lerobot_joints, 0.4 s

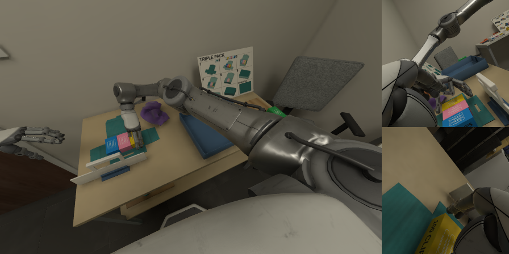R joints 85 3 -112 26 -31 95 19, 593 107 31, -3 24 -97, -99 -11 0, 104, tips 8 -16 131, 26 122 131, 6 126 133, -11 47 60. L joints 32 71 -22 81 142 -88 -72, 547 401 151, -12 -50 -86, -10 86 -49, 104, tips 9 10 133, 25 -112 135, 6 -112 136, -11 -113 131. Torso joints 674. Base. Camera 128 -24 587, 59 -23 -78, -36 -93 0
{"right_j1.pos": 85.4, "right_j2.pos": 2.6, "right_j3.pos": -112.2, "right_j4.pos": 25.8, "right_j5.pos": -31.0, "right_j6.pos": 95.0, "right_j7.pos": 18.9, "right_grip.pos": 100, "right_thumb_x.pos": 8.0, "right_thumb_y.pos": -16.0, "right_thumb_z.pos": 130.5, "right_index_x.pos": 25.9, "right_index_y.pos": 121.8, "right_index_z.pos": 131.1, "right_middle_x.pos": 6.2, "right_middle_y.pos": 126.2, "right_middle_z.pos": 133.2, "right_ring_x.pos": -11.2, "right_ring_y.pos": 46.5, "right_ring_z.pos": 59.9, "left_j1.pos": 32.3, "left_j2.pos": 71.1, "left_j3.pos": -21.8, "left_j4.pos": 80.5, "left_j5.pos": 141.5, "left_j6.pos": -88.3, "left_j7.pos": -72.0, "left_grip.pos": 100, "left_thumb_x.pos": 8.7, "left_thumb_y.pos": 10.2, "left_thumb_z.pos": 132.9, "left_index_x.pos": 24.8, "left_index_y.pos": -112.4, "left_index_z.pos": 134.9, "left_middle_x.pos": 6.4, "left_middle_y.pos": -112.3, "left_middle_z.pos": 135.8, "left_ring_x.pos": -11.3, "left_ring_y.pos": -113.2, "left_ring_z.pos": 131.3, "t1.pos": 674.2, "forward.pos": 0.0, "left.pos": 0.0, "turn_left.pos": 0.0}

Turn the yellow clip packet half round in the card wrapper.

{"right_j1.pos": 85.5, "right_j2.pos": 3.0, "right_j3.pos": -112.1, "right_j4.pos": 26.6, "right_j5.pos": -31.1, "right_j6.pos": 94.7, "right_j7.pos": 19.1, "right_grip.pos": 97, "right_thumb_x.pos": 9.5, "right_thumb_y.pos": -6.5, "right_thumb_z.pos": 133.5, "right_index_x.pos": 25.9, "right_index_y.pos": 108.8, "right_index_z.pos": 135.1, "right_middle_x.pos": 7.2, "right_middle_y.pos": 108.7, "right_middle_z.pos": 135.2, "right_ring_x.pos": -11.2, "right_ring_y.pos": 43.5, "right_ring_z.pos": 70.9, "left_j1.pos": 32.3, "left_j2.pos": 71.1, "left_j3.pos": -21.8, "left_j4.pos": 80.5, "left_j5.pos": 141.5, "left_j6.pos": -88.3, "left_j7.pos": -72.0, "left_grip.pos": 100, "left_thumb_x.pos": 9.3, "left_thumb_y.pos": 9.7, "left_thumb_z.pos": 133.5, "left_index_x.pos": 24.9, "left_index_y.pos": -112.5, "left_index_z.pos": 134.8, "left_middle_x.pos": 6.4, "left_middle_y.pos": -112.0, "left_middle_z.pos": 135.1, "left_ring_x.pos": -11.4, "left_ring_y.pos": -113.2, "left_ring_z.pos": 131.3, "t1.pos": 674.2, "forward.pos": 0.1, "left.pos": -0.2, "turn_left.pos": 0.0}
